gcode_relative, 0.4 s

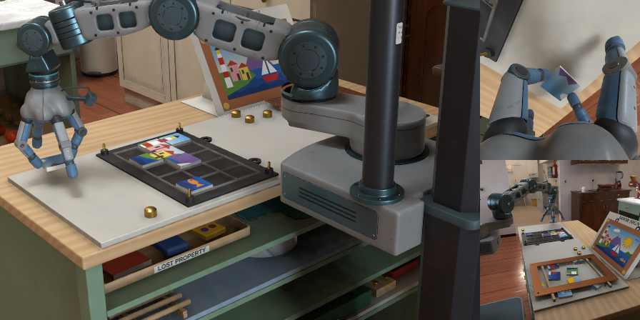R 616 414 864, 0 0 -100, 11 99 0, 51, tips 0 -35 157, 105 0 152, 0 34 157, -100 0 155. Base. Camera -838 1086 1493, 72 -58 -38, -64 -77 -2

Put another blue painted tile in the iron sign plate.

G91 G1 X-34.1 Y-87.1 Z7.5 A0.2 B0.2 C-23.5 S35.2
M100 (index) -7.3 0.0 3.8
M100 (ring) 1.0 0.0 1.1
